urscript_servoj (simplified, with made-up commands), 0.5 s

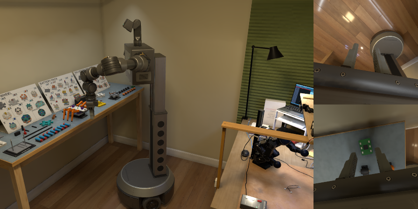R joints 104 122 -128 64 -59 -12 -18, -44 -844 81, -17 -23 -96, -80 60 0, 42. L joints 106 52 -123 116 -68 0 -39, 447 371 200, 0 0 -100, -17 -99 0, 34. Torso joints 885. Base. Camera 444 2007 900, -25 -90 -36, -96 26 0
right: servoj([1.8236, 2.1225, -2.2317, 1.1083, -1.0246, -0.2037, -0.3109])
right: rq_move(157)
left: servoj([1.8546, 0.9154, -2.1519, 2.0318, -1.1783, 0.0026, -0.6780])
left: rq_move(176)
set_torso([0.885])
set_base([0.000, 0.000, 0.0000])

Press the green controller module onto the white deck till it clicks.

right: servoj([1.8713, 2.1141, -2.2984, 1.0804, -0.9870, -0.2058, -0.3201])
left: servoj([1.8540, 0.9128, -2.1517, 2.0314, -1.1787, 0.0025, -0.6758])
set_base([0.000, 0.000, -0.0004])
